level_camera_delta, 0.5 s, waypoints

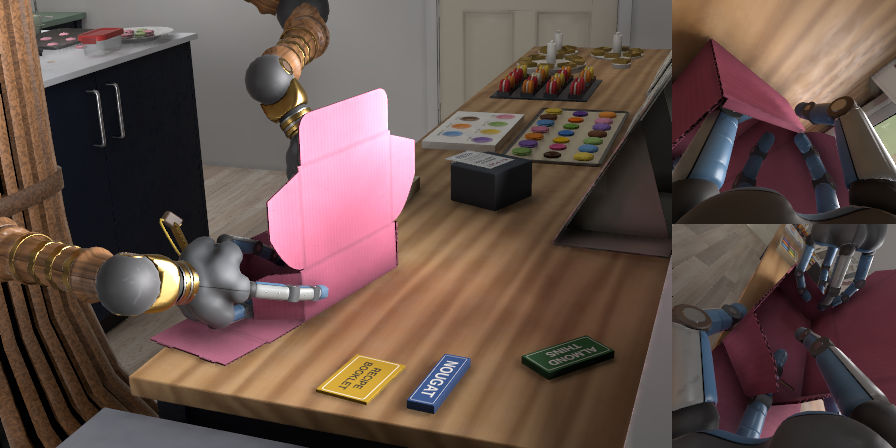R -132 573 1346, 56 33 76, 81 -2 -59, 156, tips 0 -80 179, 32 5 189, 1 96 179, -13 7 183. L 21 535 1493, 52 79 -32, 50 2 86, 50, tips 0 35 179, 34 0 179, 0 -35 179, -37 0 179. Base. Camera 1411, -2 34 94, 100 5 0

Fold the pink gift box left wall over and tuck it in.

R499509497504501499484t500512500i500500500m499490502r480497506 L507517508505502502501t500500500i522521503m500499500r514498498 B500500500
